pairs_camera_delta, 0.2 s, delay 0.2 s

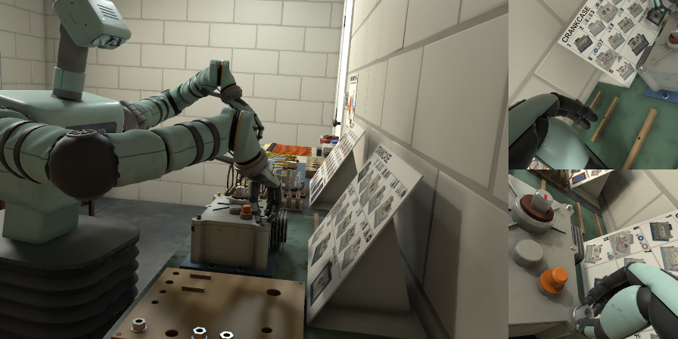R 17 95 918, -7 98 17, 74 -7 67, 11, tips 11 27 104, 17 52 105, 3 51 105. L -30 -90 1293, -6 98 18, -89 -13 44, 66, tips 13 0 105, 20 -79 106, 5 -78 105. Camera 1241, 6 -98 -18

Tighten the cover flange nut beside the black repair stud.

R: position x=+0 y=-1 z=+2 rotation rx=-2.8 ry=+48.8 rz=+8.8 grip=-11 thumb thumb_x=+4 thumb_y=+13 thumb_z=-4 index index_x=+0 index_y=-5 index_z=-2 middle middle_x=+0 middle_y=-3 middle_z=-2 | L: position x=+0 y=+0 z=+1 grip=+1 thumb thumb_x=+0 thumb_y=+0 thumb_z=+0 index index_x=+0 index_y=+0 index_z=+0 middle middle_x=+1 middle_y=+0 middle_z=+0
